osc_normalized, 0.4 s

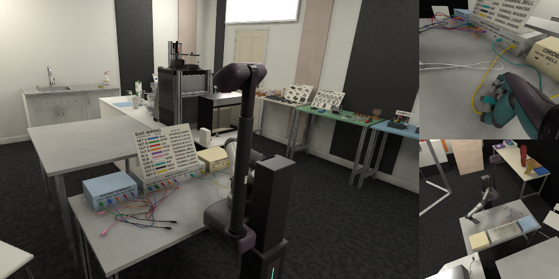R 426 -344 9, -25 40 -88, 84 54 0, 15, tips 17 26 106, 18 68 108, 6 44 74, -10 40 66, -21 39 59. Base. Camera -656 796 901, 73 -59 -34, -62 -78 4

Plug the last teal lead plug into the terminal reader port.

[-0.001, 0.002, -0.040, 0.000, 0.000, 0.000, 0.70, 0.000, 0.000, 0.000, 0.000, 0.000, 0.000, 0.000, 0.000, 0.000, 0.000, 0.000, 0.000, 0.000, 0.000, 0.000, 0.000, 0.000, 0.000]
